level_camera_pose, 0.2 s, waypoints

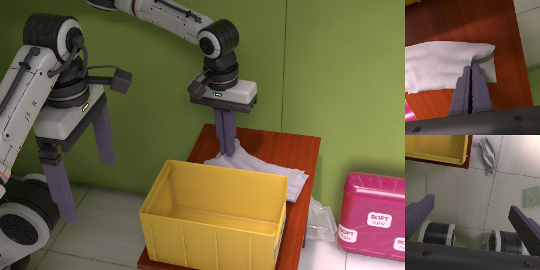R -213 554 634, 0 100 0, -28 0 -96, 128. L 15 696 895, 4 100 -1, -90 4 44, 2. Camera 1107, -3 59 81, 100 6 0
R447638408500600500472500404128 L504674474504600499410504544002

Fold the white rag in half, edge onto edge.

L505671473505600498410505544006
